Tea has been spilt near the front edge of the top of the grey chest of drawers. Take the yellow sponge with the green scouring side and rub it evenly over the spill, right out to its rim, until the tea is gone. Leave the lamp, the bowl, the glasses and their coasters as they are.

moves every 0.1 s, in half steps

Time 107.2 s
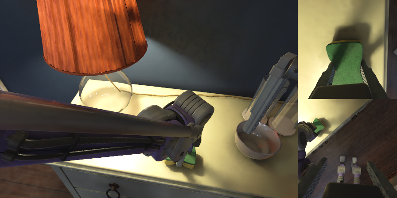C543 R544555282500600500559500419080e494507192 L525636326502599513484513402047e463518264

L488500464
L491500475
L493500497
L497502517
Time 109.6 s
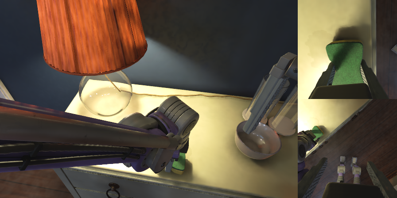C543 R544555282500600500559500419080e494507192 L517636322502599513484513402047e459514262

L504500528
L503500536
L505500544
L508498547
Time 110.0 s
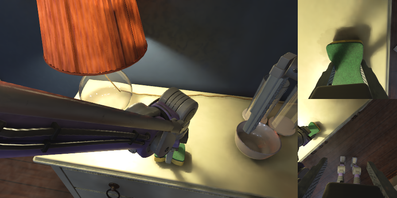C543 R544555282500600500559500419080e494507192 L517636331502599513484513402047e460516265

L508498549
L508500547
L507500544
L506500540
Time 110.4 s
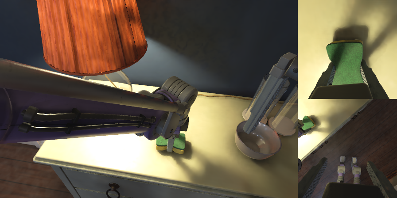C543 R544555282500600500559500419080e494507192 L519636340502599512484513402047e461520270

L506500529
L506500521
L502500512
hold
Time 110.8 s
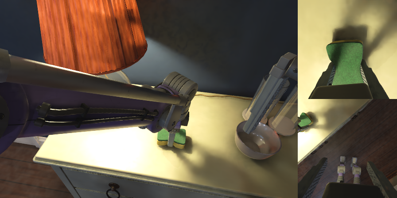C543 R544555282500600500559500419080e494507192 L520636344502599512484513402047e462522272

hold
L500500500
hold
L498502490
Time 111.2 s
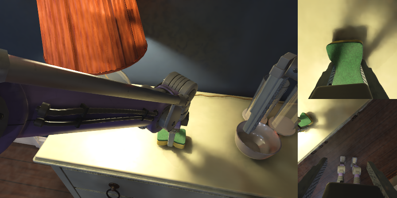C543 R544555282500600500559500419080e494507192 L520636344502599513484513402047e462522272

L493504477
L490504461
L490504449
L488504441
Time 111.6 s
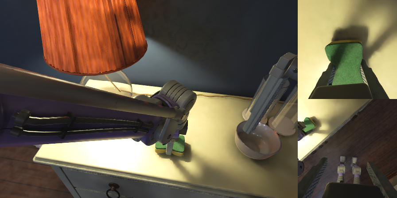C543 R544555282500600500559500419080e494507192 L518637337502599513484513402047e461519269

L487502437
L488502439
L491504445
L491504457
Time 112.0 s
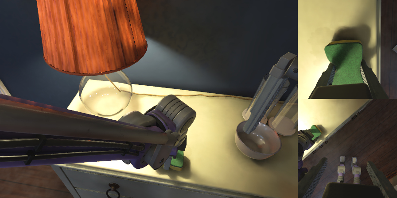C543 R544555282500600500559500419080e494507192 L515637323502599513484513402047e459514263

L494504471
L499504496
L506502519
L510500539
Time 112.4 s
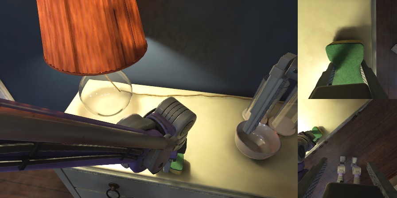C543 R544555282500600500559500419080e494507192 L516637323502599513484513402047e459514262

L513500552
L512500559
L512500561
L512498557
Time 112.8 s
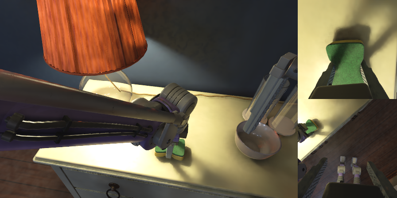C543 R544555282500600500559500419080e494507192 L518637335502599512484513402047e461518267

L510498551
L508500541
L508500529
L505500505
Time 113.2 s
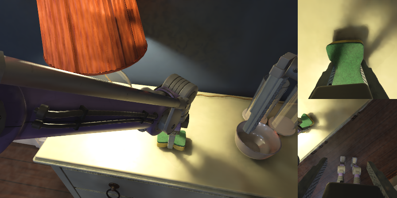C543 R544555282500600500559500419080e494507192 L520637343502599512484512402047e462522272

L502500481
L500500461
L498502449
L497502444
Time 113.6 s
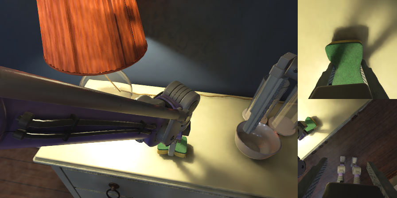C543 R544555282500600500559500419080e494507192 L520637334502599513484513402047e461519268

L496502442
L497502444
L495500448
L495500458
